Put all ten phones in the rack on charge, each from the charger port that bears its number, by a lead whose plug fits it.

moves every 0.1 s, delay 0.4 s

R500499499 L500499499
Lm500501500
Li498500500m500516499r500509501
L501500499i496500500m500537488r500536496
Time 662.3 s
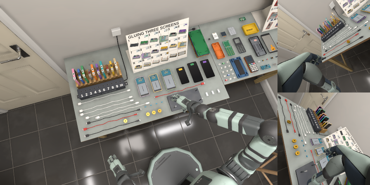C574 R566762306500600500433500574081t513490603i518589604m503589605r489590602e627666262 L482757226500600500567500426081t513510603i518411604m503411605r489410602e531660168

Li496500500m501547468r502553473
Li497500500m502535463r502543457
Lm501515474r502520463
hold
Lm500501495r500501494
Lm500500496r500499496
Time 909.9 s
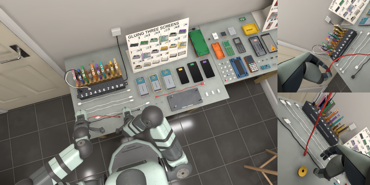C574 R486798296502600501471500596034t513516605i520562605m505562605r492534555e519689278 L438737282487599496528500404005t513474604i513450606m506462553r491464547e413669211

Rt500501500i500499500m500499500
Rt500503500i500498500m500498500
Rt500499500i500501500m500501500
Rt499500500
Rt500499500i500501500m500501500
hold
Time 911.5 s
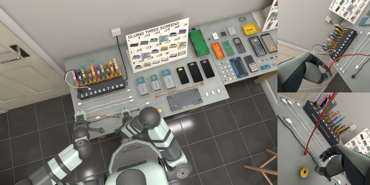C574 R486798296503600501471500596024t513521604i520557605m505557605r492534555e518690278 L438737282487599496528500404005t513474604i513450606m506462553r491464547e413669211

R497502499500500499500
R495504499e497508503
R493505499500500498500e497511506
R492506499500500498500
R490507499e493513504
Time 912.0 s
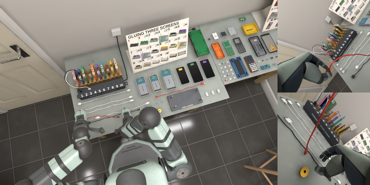C574 R486799296503600501471500596023t513521604i520557605m505557605r492534555e517690278 L438737282487599496528500404005t513474604i513450606m506462553r491464547e413669211

R489507498501500498500e493514504
R489506497i500501500m500501500
R489505496t500504500i500498500m500498500e493513502
R489503496501500499500t500501500i500499500m500499500e495512504
R490503495t500504499i500498500m500498500
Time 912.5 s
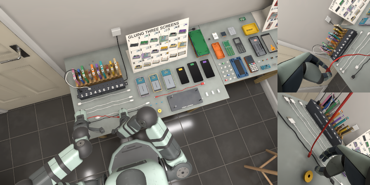C574 R481802296506600501471500596023t513521604i520557605m505557605r492534555e514696280 L438737282487599496528500404005t513474604i513450606m506462553r491464547e413669211

R491503495500500500500t500498500i500501500m500500501e497510503
R494502497i500501500m500501500
R496501498m500501500e502508505
hold
hold
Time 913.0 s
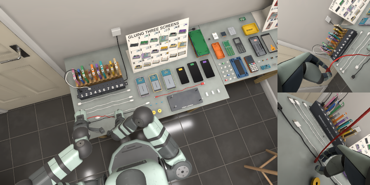C574 R476804294509600502471500596020t513524604i520556605m505556605r492534555e511701280 L438737282487599496528500404005t513474604i513450606m506462553r491464547e413668211

hold
R499500499e501504503
R498500498
hold
Re501503503
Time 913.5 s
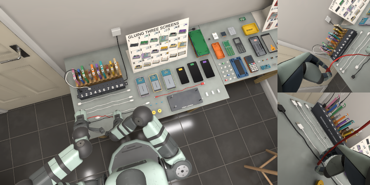C574 R473805293509600502471500596023t513522604i520557605m505557605r492534555e511704281 L438737282487599496528500404005t513474604i513450606m506462553r491464547e413669210

L502499499
Rt500503500i500497500m500497500
R501500500t500505500i500496500m500495500
Ri500496500
Rt500504500i500496500m500495500
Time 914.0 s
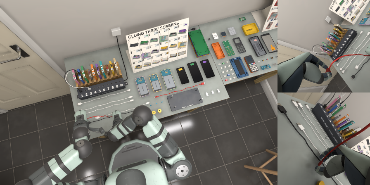C574 R473805293509600502471500596023t513522604i520557605m505557605r492534555e511705282 L438737282487599496528500404005t513474604i513450606m506462553r491464547e413668211

Rt500503500i500496500m500495500
Rt500503500i500495500m500495500
Rt500504500i500495500m500495500
Rt500504500i500495500m500495500
Rt500499500i500495500m500500499
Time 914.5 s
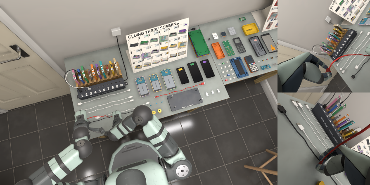C574 R473805293509600502471500596011t513527604i520551605m505550605r492534555e511706282 L438737282487599496528500404005t513474604i513450606m506462553r491464547e413668211

Ri500495500m500501499
Rt500505498i499499499m500497498
Rt500509497i499499498m500494498r500500498
Rt500506499i499501499m500496499
Rt500504500r500500497
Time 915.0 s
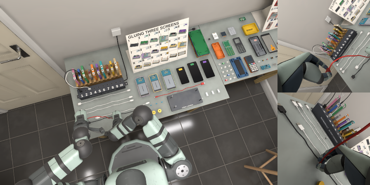C574 R473805293509600502471500596005t513529605i520545606m505547605r492534555e511706282 L438737282487599496528500404005t513474604i513450606m506462553r491464547e413668211

Ri500499500
Rt499505498i500498499m499496498r500500498
Rt499505498r500501498
Lt500492498i501510496
Ri500499500m500496499r500501498
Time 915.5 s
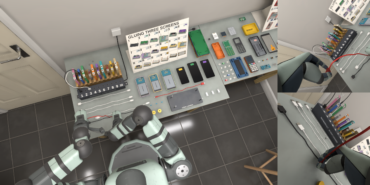C574 R473805293509600502471500596003t513530605i519545605m506546605r492534552e511706282 L438737282487599496528500404005t513474604i513450606m506462553r491464547e413668211

hold
hold
hold
Rt500508498i499497499m500494497
R501500499t500510496i499496498m500493496r500501499 Lt501490497
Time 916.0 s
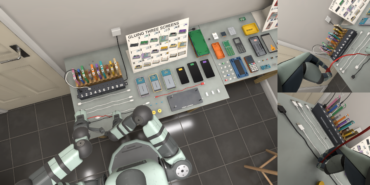C574 R473805293509600502471500596002t513531604i520545605m505546605r492535550e511706282 L438737282487599496528500404006t513475604i513451605m506462553r491464547e413668211

Rt500511496r500501498
R501501499
Rt500510497i499497499m499492496
hold
R502501499t500511496m499491496
Rt500513495i499496498m499490495
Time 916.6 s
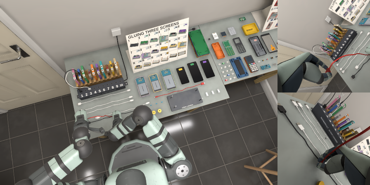C574 R473805293509600502471500596001t513532604i520544604m506546605r492536548e511706282 L438737282487599496528500404006t513475604i513451605m506462553r491464547e413668211

R502500499t500515494i499495498
Rt500514495m500489495
Rm501489494
Rt500511496m501492496
Rt500513494i499496498m499490495
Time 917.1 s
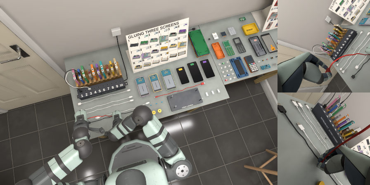C574 R473805293509600502471500596000t513532604i519544604m505546605r492536547e511706282 L438737282487599496528500404006t513474604i513451605m506462553r491464547e413668211

Rt500514494
hold
Rt499512496i499497499m498490496
R502501499502500500500t499511496m499491496
R502501498503500501500t499510496i499498499
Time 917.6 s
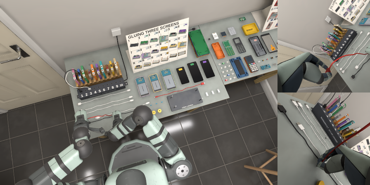C574 R473805293509600502471500596000t515534603i519541603m506547606r492536547e511706282 L438737282487599496528500404006t513474604i513451605m506462553r491464547e413668211

R503501498
R503501498502500501500t499509496m499492496
R503501499502500500500t499509497
R503501498503500500500i500498500
R503501498503500501500t499508497
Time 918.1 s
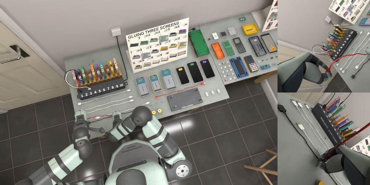C574 R473805293508600505471498596000t515534603i519542604m506547606r492536547e510706282 L438737282487599496528500404006t513474604i513451605m506462553r491464547e413668211

R503501498503500501500
R503501498
R503501498502500500500
R502501498503500500500
R502501498503500501500
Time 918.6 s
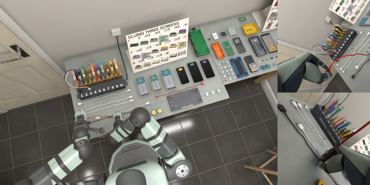C574 R474805292507599509471493595000t516535603i519542604m505547606r492536547e508706280 L438737282487599496528500404006t513474604i513451605m506462553r491464547e413668211

R503501498502500501500
R503501498502500500500
R503501498503500500500
hold
Rm500492497
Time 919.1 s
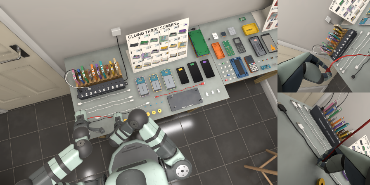C574 R474805292507599513471489595000t516535603i519542604m505547606r492536547e506707278 L438737282487599496528500404006t513474604i513451605m506462553r491464547e413668211

hold
hold
hold
hold
hold
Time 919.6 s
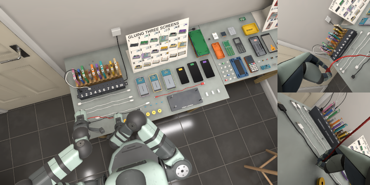C574 R475805292506598516471486595000t516535603i519542604m505547606r492536547e504708277 L438737282487599496528500404006t513474604i513451605m506462553r491464547e413668211

hold
R502502499t499513495i498495497m498489494e502505504
R502503499t500519491i498492496m498486492
R502504499t500519491i498491496m499486492
R502503499m500490494
R502502500m500495498
R501502500t501508496i497493497m500500501
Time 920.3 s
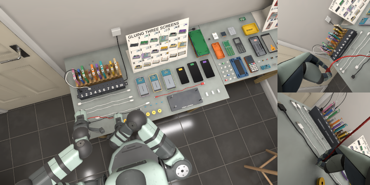C574 R475806292506598516471486595000t516537603i519543604m505546606r492536547e504708277 L438737282487599496528500404006t513474604i513451605m506462553r491464547e413668211

R501503499t502503499i498496498m501501502r500500499
R501504499t500497502i499498499m501504503
R501504499t501498501i499497499m501504503e501507503 Li501508497
R501505500t501501499i499496498m500503502
R501499500t501503499i498495498m500502502
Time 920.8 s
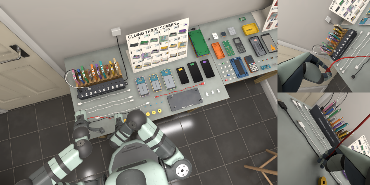C574 R475807292506598516471486595000t513546599i519541604m504534600r492536547e504710278 L438737282487599496528500404006t513474604i513451605m506462553r491464547e413668211

R501498501
hold
hold
Ri499495498
Rt502505497i499494497m500501501
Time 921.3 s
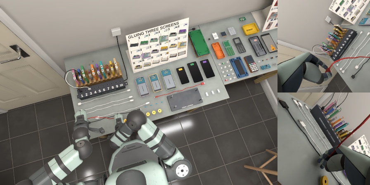C574 R475808292506598516471486595000t513545600i519541604m504533600r492536546e504711278 L438737282487599496528500404005t513474604i513450605m506462553r491464547e413669211

Rt502506497i498493497m500500501
Rt502507496i498493497m500499500
Rt502508496i498493497
R501498500498500500500t502504498i498495498m500502501r500500502
R501496500496500500500t500496502i499500500m501506503r500499504
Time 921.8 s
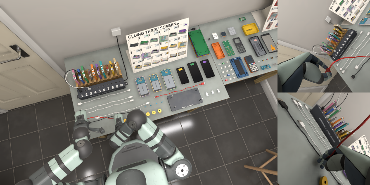C574 R475808292506598516471486595000t513546600i520540604m504534600r492536546e504711278 L438737282487599496528500404005t513474604i513450605m506462553r491464547e413668211

R502495501494500500500t500486505i501507501m501514505r500497506
R502495500493500500500t500487505i501506501m501512505r500498506
R501494500493500500500t499484505i500508501m501517506r500500505
R501494500493500500500t499481505i500511501m501518506r500500503
R501495500t499478504i501515500m501523506
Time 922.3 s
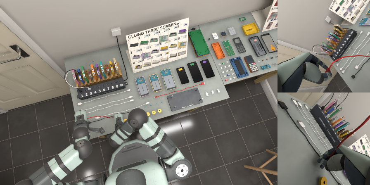C574 R475807292506599511471491595000t513545600i520542604m504535600r492534550e507709281 L438737282487599496528500404005t513474604i513450605m506462553r491464547e413668211

Ri499513499m501520503
Rm500513500
Ri498504500m500507500
Ri499500500m500502500
Ri499498500m500499500
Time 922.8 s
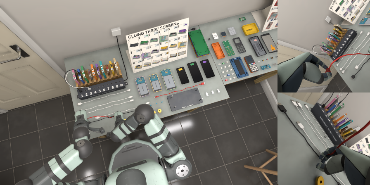C574 R475805292507600502471500596016t513527604i521557605m505555606r492533555e513706284 L438737282487599496528500404005t513474604i513450605m506462553r491464547e413669211

Ri500496500m500497500
Ri500496501m500496500
Ri500496501m500495500
Ri501496500m500495500
Rt499497501i500501501m500494498
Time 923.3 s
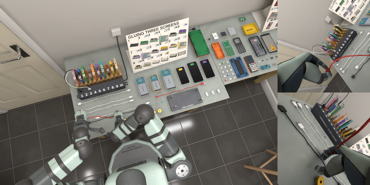C574 R475805292507600502471500596026t513523604i519561605m505562605r492533555e513706284 L438737282487599496528500404005t513474604i513450605m506462553r491464547e413668211

Rt500488502i499513502m499490491
Rt500477501i497525501m499481475
Rt500472498i494527497m500484465
Rt500478497i495519496m501491470
Ri496508497m501498485
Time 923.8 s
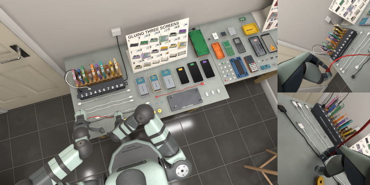C574 R475805292507600502471500596026t512519605i520561607m505553602r492533555e513706284 L438737282487599496528500404005t513474604i513450605m506462553r491464547e413668211

Rm501499495
Rm500500497
hold
hold
hold
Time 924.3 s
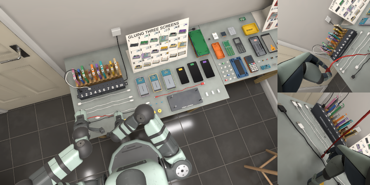C574 R475805292507600503471500596059t512490603i513587605m505536565r492533555e513706284 L438737282487599496528500404005t513474604i513450605m506462553r491464547e413668211

hold
hold
hold
hold
hold
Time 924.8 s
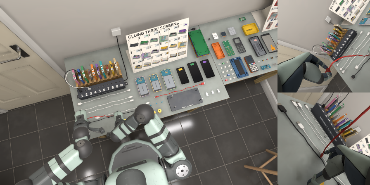C574 R475805292507600503471500596059t512489603i513586605m505536563r492533555e513706284 L438737282487599496528500404005t513474604i513450605m506462553r491464547e413668211

hold
R500500501t500503501i500499500
R499500504i499496501
R498500505500500499500t500511503i500489503m500500498r500501498
R498500505t500501500i500500499m500500499r500501500
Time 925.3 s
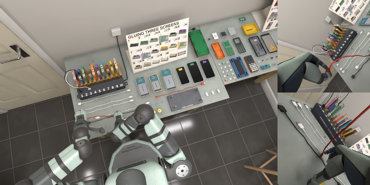C574 R475805292507600503471500596059t512489603i513586605m505536563r492533555e513706284 L438737282487599496528500404005t513474604i513450605m506462553r491464547e413668211

R498500504t500502500i500501499r500500501
R498500504t500503499i500502498m500500501
R498499504500500499500t500508500i500496500
R498499505t500510500i500492500
R498500505t500510500i500490500
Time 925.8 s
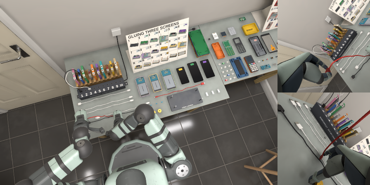C574 R474805294508600502471500596049t513496605i513578606m505536562r492534555e513706284 L438737282487599496528500404005t513474604i513450605m506462553r491464547e413668211

R498500505t500511500i500490500
R498500504t500510500i500490500
R498500504t500509500i500490500
Rt500508500i500495500
Rt500507500i500494500
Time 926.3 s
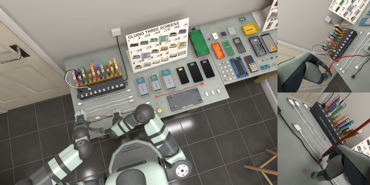C574 R472805297509600502471500596031t513509605i513569606m505536563r492534556e513707284 L438737282487599496528500404005t513474604i513450605m506462553r491464547e413668211

Rt500503500
Ri500496499
Rt501510497i501489497m500500498r500500498
Rt500502500i500499500m500501500r500500499
Rm500500501
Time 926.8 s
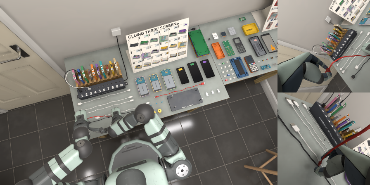C574 R471805298509600502471500596015t513520605i513558606m505536563r492534556e513707285 L438737282487599496528500404005t513474604i513450605m506462553r491464547e413668211

Rm500500501r500500501
Rt499500500i500499500
Rt500505500i500495500
Rt500506500
Rt500505500i500495500
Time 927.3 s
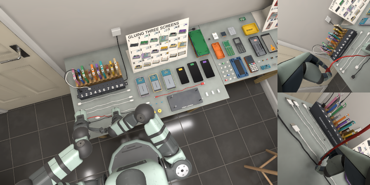C574 R471805298509600502471500596011t513523605i513556605m505537563r492534555e513707285 L438737282487599496528500404005t513474604i513450605m506462553r491464547e413668211

Rt500505500i500495500
Rt500505500i500495500
Rt500505500i500496500
Rt500504498i501495498
Rt501508497i502491496m500500497r500500498
